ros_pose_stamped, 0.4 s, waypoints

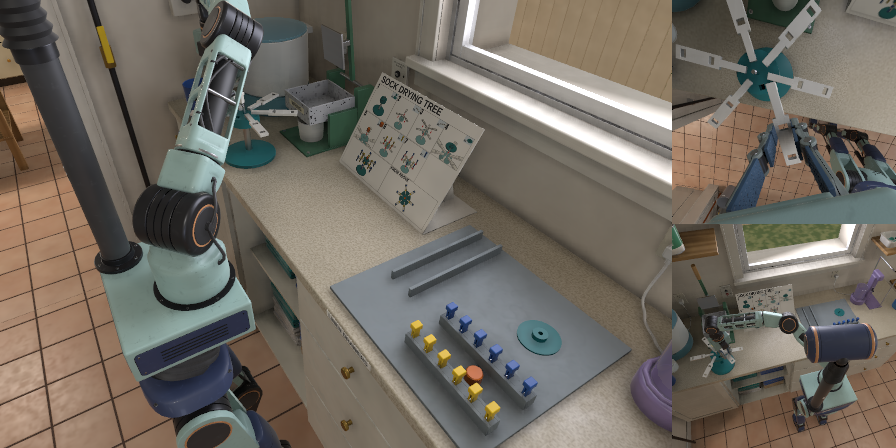R 305 552 246, -1 0 -100, 48 -88 0, 24. Base. Camera -55 -664 793, 39 67 -63, 86 -51 0
pose: {position: {x: 0.3052, y: 0.5524, z: 0.2459}, orientation: {x: -0.969, y: -0.245, z: 0.003, w: 0.001}}
gripper: {position: 0.0244}
base: {forward: 0.0000, left: 0.0000, turn_left: 0.000}

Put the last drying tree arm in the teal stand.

pose: {position: {x: 0.2980, y: 0.5738, z: 0.2357}, orientation: {x: -0.970, y: -0.245, z: 0.000, w: 0.004}}
gripper: {position: 0.0000}
base: {forward: 0.0000, left: 0.0004, turn_left: 0.000}
